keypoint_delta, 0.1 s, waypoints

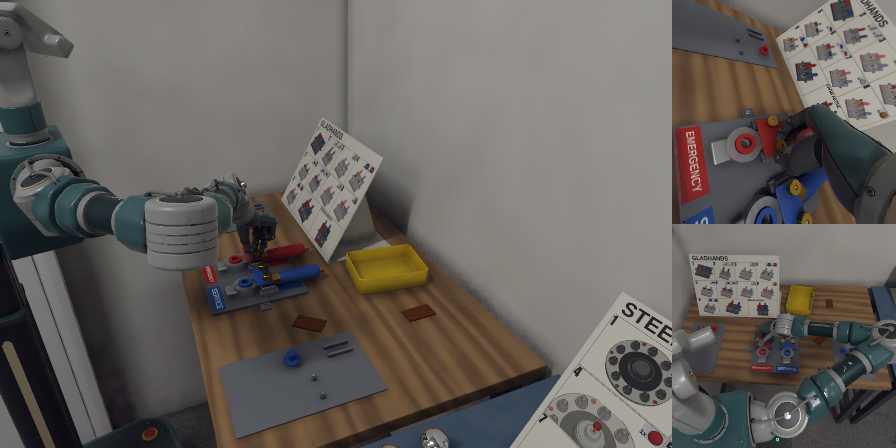R -203 587 996, 1 100 -1, 39 1 92, 11, tips 16 34 124, 24 60 125, 6 60 124, -10 43 56, -22 42 51. Base. Camera 1530, 0 46 89, 100 1 0

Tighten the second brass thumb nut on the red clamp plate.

R500500502496501518505501483t502519493i497489496m499491496r500501500l501499501 B500500500
